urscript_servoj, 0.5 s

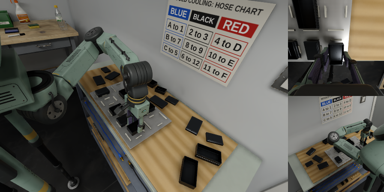R joints -34 110 71 131 -116 -90 -100, 492 -200 937, 1 -1 -100, -1 -100 1, 42. Torso joints 612. Base. Camera 280 -469 1392, 51 57 -65, 78 -62 7
servoj([-0.5994, 1.9161, 1.2418, 2.2870, -2.0294, -1.5740, -1.7418])
rq_move(166)
set_torso([0.612])
set_base([0.000, 0.000, 0.0000])

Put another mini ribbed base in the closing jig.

servoj([-0.5984, 1.9107, 1.2517, 2.2922, -2.0263, -1.5683, -1.7464])
rq_move(184)
